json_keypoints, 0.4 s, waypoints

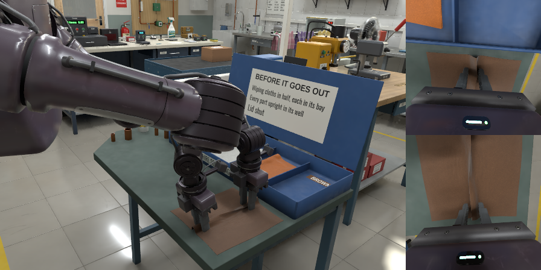R 443 56 15, 21 8 -97, 36 -93 0, 24. L 603 118 14, 7 2 -100, 36 -93 0, 23. Base. Camera 231 -634 562, 27 89 -37, 96 -28 3
{"right": {"points": [418.0, 45.7, 132.1, 435.5, 76.1, 15.2, 451.1, 35.4, 15.1]}, "left": {"points": [595.0, 115.3, 133.6, 610.6, 97.8, 13.9, 595.2, 138.4, 13.8]}, "base": [0.0, 0.0, 0.000]}

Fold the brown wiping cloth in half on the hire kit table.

{"right": {"points": [418.3, 44.9, 128.5, 436.6, 72.8, 11.6, 450.3, 37.1, 11.5]}, "left": {"points": [594.6, 115.2, 129.4, 609.3, 100.1, 9.8, 595.3, 136.0, 9.7]}}
